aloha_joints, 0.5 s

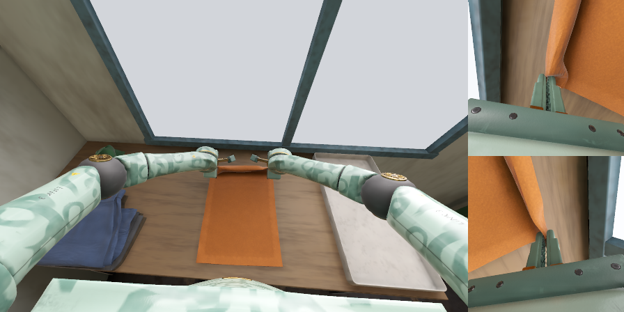R joints 59 17 -92 58 50 -55 -9, 588 -135 839, 50 -1 -86, 86 -1 51, 5. L joints 62 16 -99 61 52 -54 -4, 579 116 841, 50 -1 -86, -86 1 -50, 3. Torso joints 448. Base. Head 3 50. Camera 111 4 1481, 64 3 -77, 5 -100 0
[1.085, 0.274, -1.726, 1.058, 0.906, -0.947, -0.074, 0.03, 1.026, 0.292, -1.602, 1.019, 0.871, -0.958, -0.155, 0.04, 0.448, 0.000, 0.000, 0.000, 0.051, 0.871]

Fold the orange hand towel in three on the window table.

[1.052, 0.354, -1.753, 1.262, 0.736, -1.035, 0.148, 0.00, 0.953, 0.393, -1.601, 1.259, 0.678, -1.052, 0.068, 0.00, 0.448, 0.000, 0.000, 0.000, 0.052, 0.871]
